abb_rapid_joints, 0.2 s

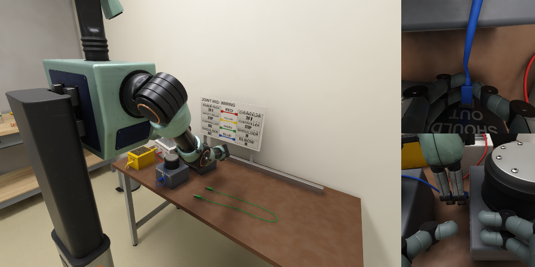R joints 33 -9 39 51 -65 -6, 591 42 111, 17 80 -57, 98 -19 3, 23, tips 0 -20 130, 12 19 131, -12 20 129. L joints 35 -9 45 -7 -77 -94, 588 143 59, 7 -1 -100, 19 98 0, 7, tips 0 12 145, 12 -10 146, -12 -14 146. Torso joints 885. Base. Camera -255 -589 717, 75 55 -38, 60 -80 2
T_ROB_R: MoveAbsJ [32.8,-9.0,39.2,51.3,-64.7,-5.9], vmax, fine, tool0;
T_ROB_R: g_MoveTo 22.6;
T_ROB_R: Set_thumb [0.0,-20.1,129.8];
T_ROB_R: Set_index [11.5,18.9,130.8];
T_ROB_R: Set_middle [-11.5,20.3,129.0];
T_ROB_L: MoveAbsJ [34.7,-9.4,45.1,-7.4,-76.8,-94.3], vmax, fine, tool0;
T_ROB_L: g_MoveTo 6.7;
T_ROB_L: Set_thumb [0.0,11.8,145.0];
T_ROB_L: Set_index [11.5,-10.2,146.1];
T_ROB_L: Set_middle [-11.5,-13.7,146.3];
Set_torso [885.3];
Set_base [0.0,0.0,0.0];

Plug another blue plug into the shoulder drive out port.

T_ROB_R: MoveAbsJ [36.0,-8.4,31.1,53.6,-62.7,-9.1], vmax, fine, tool0;
T_ROB_R: g_MoveTo 34.0;
T_ROB_R: Set_thumb [0.0,-20.3,129.0];
T_ROB_R: Set_index [11.5,19.0,130.1];
T_ROB_R: Set_middle [-11.5,41.9,139.0];
T_ROB_L: MoveAbsJ [38.0,-9.3,40.0,-7.0,-74.1,-93.8], vmax, fine, tool0;
T_ROB_L: g_MoveTo 0.0;
T_ROB_L: Set_thumb [0.0,-16.1,129.0];
T_ROB_L: Set_index [11.5,10.9,136.1];
T_ROB_L: Set_middle [-11.5,8.1,136.3];
Set_torso [884.2];
